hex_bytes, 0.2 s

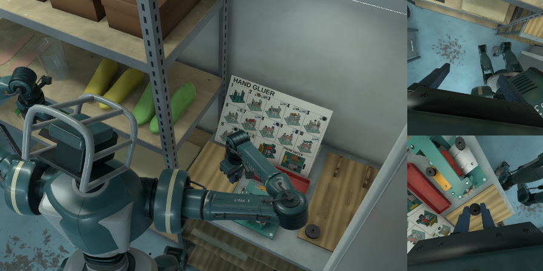R 84 1232 780, 0 100 0, -78 0 -63, 24. L -513 989 814, 0 100 0, 88 0 -47, 110. Base. Camera 1421, -2 79 62, 100 2 0

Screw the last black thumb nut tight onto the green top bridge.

8D78077E680080164DD25800800800800800800000800800800
